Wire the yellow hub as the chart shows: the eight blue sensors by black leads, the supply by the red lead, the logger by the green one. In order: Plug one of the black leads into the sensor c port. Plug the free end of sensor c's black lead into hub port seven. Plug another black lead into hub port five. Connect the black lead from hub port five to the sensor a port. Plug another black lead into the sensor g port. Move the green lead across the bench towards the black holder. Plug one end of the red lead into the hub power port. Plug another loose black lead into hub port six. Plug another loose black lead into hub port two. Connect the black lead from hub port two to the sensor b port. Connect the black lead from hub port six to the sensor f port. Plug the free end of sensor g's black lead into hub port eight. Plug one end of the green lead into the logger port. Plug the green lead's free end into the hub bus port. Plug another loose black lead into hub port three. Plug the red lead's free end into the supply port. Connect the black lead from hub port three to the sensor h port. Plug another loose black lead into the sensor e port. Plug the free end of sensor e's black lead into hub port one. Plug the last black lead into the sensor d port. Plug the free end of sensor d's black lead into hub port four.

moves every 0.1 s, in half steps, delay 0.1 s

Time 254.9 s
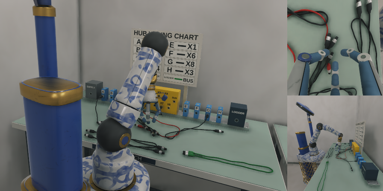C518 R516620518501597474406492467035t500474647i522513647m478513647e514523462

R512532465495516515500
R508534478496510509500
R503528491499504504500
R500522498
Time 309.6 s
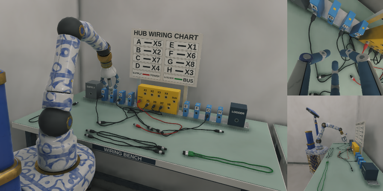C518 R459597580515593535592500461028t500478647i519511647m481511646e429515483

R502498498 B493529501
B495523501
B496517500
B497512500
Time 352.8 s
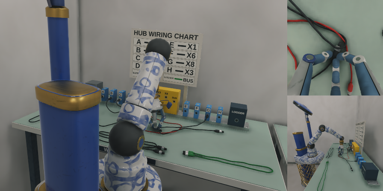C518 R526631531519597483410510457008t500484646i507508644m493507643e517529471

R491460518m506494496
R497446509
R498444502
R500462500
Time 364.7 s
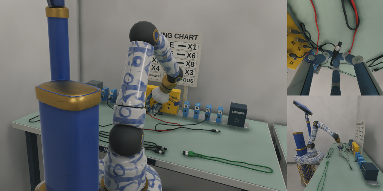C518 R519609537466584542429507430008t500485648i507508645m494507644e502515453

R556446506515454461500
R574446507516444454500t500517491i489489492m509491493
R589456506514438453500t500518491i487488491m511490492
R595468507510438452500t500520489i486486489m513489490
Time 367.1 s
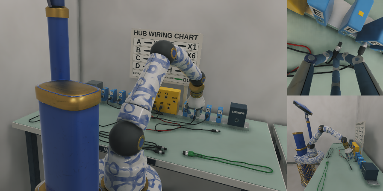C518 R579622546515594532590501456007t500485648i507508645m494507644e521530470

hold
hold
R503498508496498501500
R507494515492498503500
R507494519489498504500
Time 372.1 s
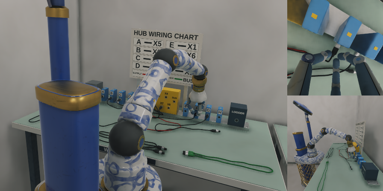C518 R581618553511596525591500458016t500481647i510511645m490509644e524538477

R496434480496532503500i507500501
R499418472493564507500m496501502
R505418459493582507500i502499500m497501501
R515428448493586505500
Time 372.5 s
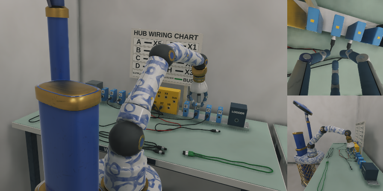C518 R581603548515597519574502433027t500478647i518512646m482511646e520534475

R527456436494586501500
R538486430496586499500i501500500
R537528436495586497500
R530558452497582494500
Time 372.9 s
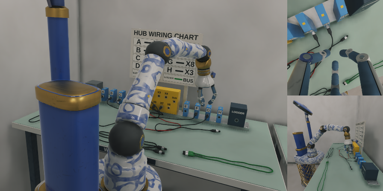C518 R588598533521598503513501401028t500478647i519511646m481511647e516532475

R517570472499566492500
R508564486499548492500
R501546494499526496500
R502532498
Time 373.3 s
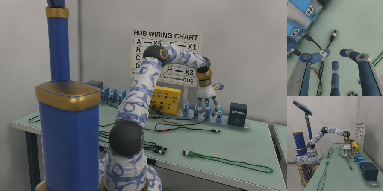C518 R590610529525597495478500402028t500478647i519511646m481511647e515536479

R502516498
R500506500
R498500500
hold
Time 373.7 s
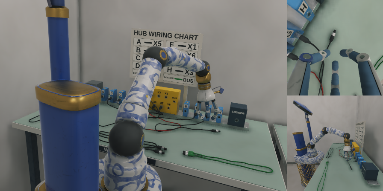C518 R590613529525597494476500403028t500478647i519511646m481511647e514537481

R502500500
R509510503500502500500
R515524503
R523540506500504500500
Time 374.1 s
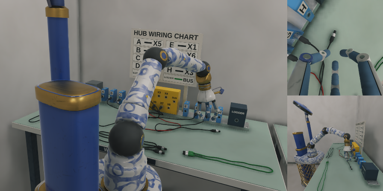C518 R591614529525597494476500403028t500478647i519511646m481511647e515538481

R530550507500506500500
R530558509500508500500
R528558507500506500500
R519548505
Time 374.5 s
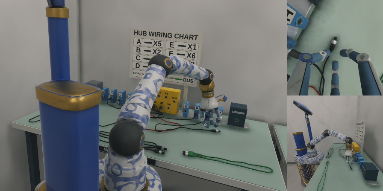C518 R597625531524597492471500404028t500478647i519511646m481511647e520546485

R511534502
R504520501
R502512500
hold
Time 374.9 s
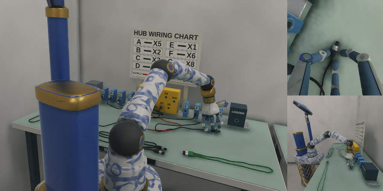C518 R599631531524597492471500404027t500478647i519511646m483511645e523550487

hold
Rm496501502
Rm496501503
Rt500503500i498499500m498500502
R502508498504500499500t500505500i496498500m500499502
R502508498508500499500t500505500m501499502
R502510498510502498500t500505500i496498500m500499502
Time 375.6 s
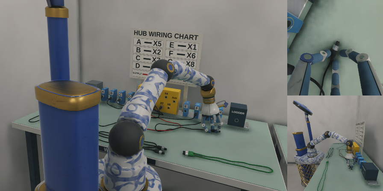C518 R599631531524597494471502404021t500481647i517510646m486509644e523549486

R502510500510502498500t500505500i496498500m500499502
R502510500510500498500t500501500i496498500m495501502
Rt500504498i496497498m499499501
R502510500502500500500t500511495i488493494m507494497
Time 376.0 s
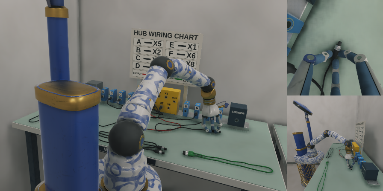C518 R599632531525597501471508405016t500484647i514509647m489509644e522547485

Rt500517492i482489489m514490493
Rt500518491i480488487m515490491
R502508498500500500500i483488488
hold
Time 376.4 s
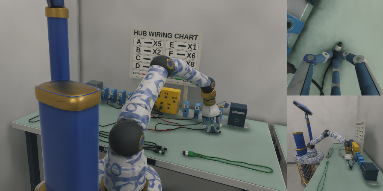C518 R599632531526597502471510405008t500485646i508509645m494507643e522546484

Ri486488490
R500502498
R500494498
R500480498
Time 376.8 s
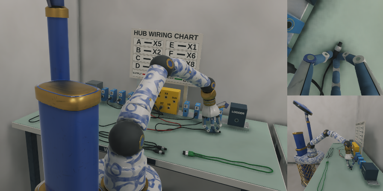C518 R599632531526597502471510405008t500485646i508509644m494507642e522546484

R502464500t500515493i489489492m507492495
R500454500t500512494i492491494m504494497
R500450500i492491495
R500452500
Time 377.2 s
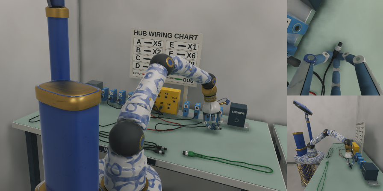C518 R600626531526597502471510405008t500485647i507509644m494507642e522544483

R500462500
R502478500
R500492500
hold
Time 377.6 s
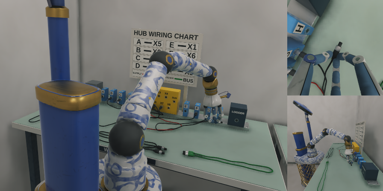C518 R600618531525597502471509405008t500485647i507509645m494507643e521541481

hold
R496486503500494500500
R491470506500486500500
R479454510500476500500
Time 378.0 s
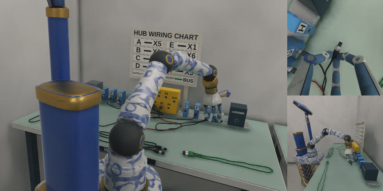C518 R599615532525597503475509404008t500485647i507509645m494507643e521540480

R468442514500466502500
R449430521500456500500t500513494i491490494m506493496
R432428529500450500500t500515493i489489492m508492495
R415438534500446498500t500517491i487488490m510491493
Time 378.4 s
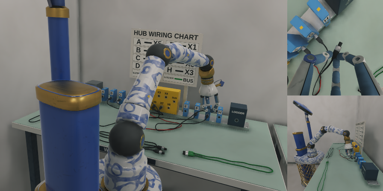C518 R591604535524597509500509400008t500485647i507509645m494507643e517534476

R406454539500444498500t500518491i486487489m511490492
R400470541499446496500
R398484541501446494500
R398500541501446494500
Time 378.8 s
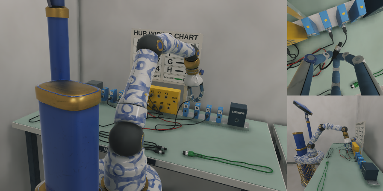C518 R571595544521596518539508408007t500485647i507509644m494507643e509526470

R398512541503446493500
R404530544503446491500
R414550544503446491500
R433572543504446489500
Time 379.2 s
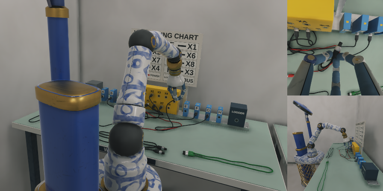C518 R550599553519594527572506431007t500485647i507509644m494507643e502522467

R452586537504450489500
R474584527503464491500
R491570520503480495500
R500552510502492500500
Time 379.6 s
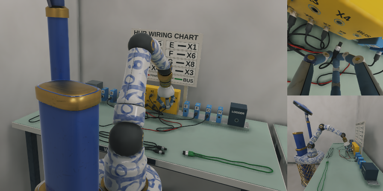C518 R541616560516593533590500456007t500485647i507509644m494506643e501525471

R501534506
R502518502t500516492i489489492m508492494
Rt500513494i492491494m505494496
R502500500
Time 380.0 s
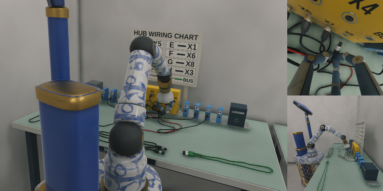C518 R541622562515593534591501458007t500485647i507509644m494507643e502528474

hold
hold
hold
hold
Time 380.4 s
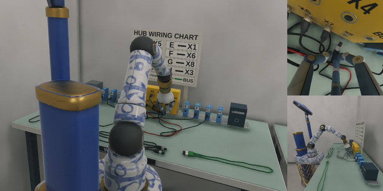C518 R541622562515593535591501458008t500485647i507509644m494507643e503528474

hold
hold
hold
hold
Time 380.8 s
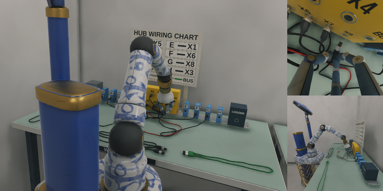C518 R541622562515593535591501458008t500485647i507509644m494507643e503528474

hold
R504498509502496500500
R509498519
R509498519502496498500
R504498513
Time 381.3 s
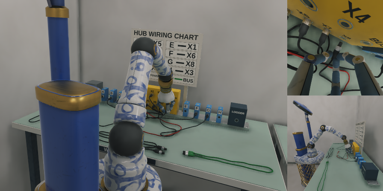C518 R543622564515592535591501459008t500485647i507509644m494507643e504529475

R504498509
R503500508
R503500506
R501498504
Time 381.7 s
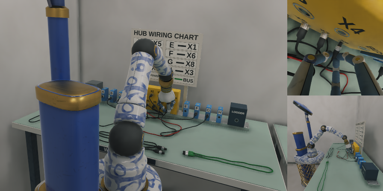C518 R543622566515592536592500460008t500485647i507509644m494507643e504530477

R501498504
R503498504
R503498504
Rt500515493i490489493m508492495
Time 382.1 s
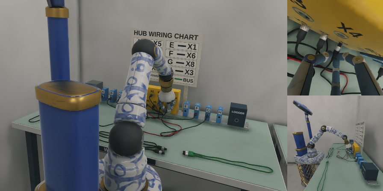C518 R544622567515592536592500460008t500485647i507509644m494507643e504531477

Rt500517491i488488491m510491493
Rt500519491i486487490m511490492
hold
Rt500521488i483486486m514489489
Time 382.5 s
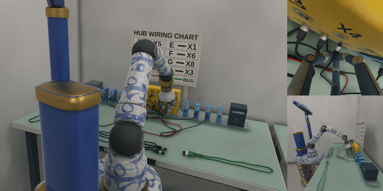C518 R543622567515592536592500460007t500485647i506509645m494506643e504531477

R503494504t500526484i478482480m520486483
R503490506t500527483i477482479m521485482
R505490507i477481479
R506492509
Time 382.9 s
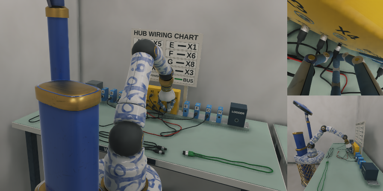C518 R544621567515592536592500460006t500486647i505509644m495507643e504531477

R506494511
R506496513
R509496517
R511496518
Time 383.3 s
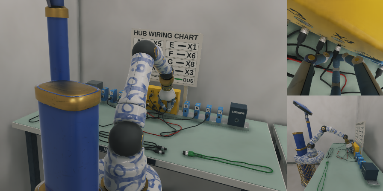C518 R544620568515593535592500460006t500486647i504509644m494507643e505532478

R511496516
hold
hold
R508496509
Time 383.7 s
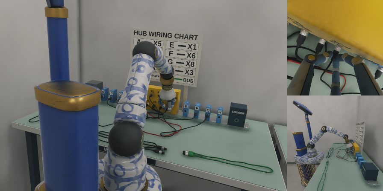C518 R544620569515593535592500461006t500486647i504509644m493507643e505533479

R505498505
R502498500
R500498498
R499498496
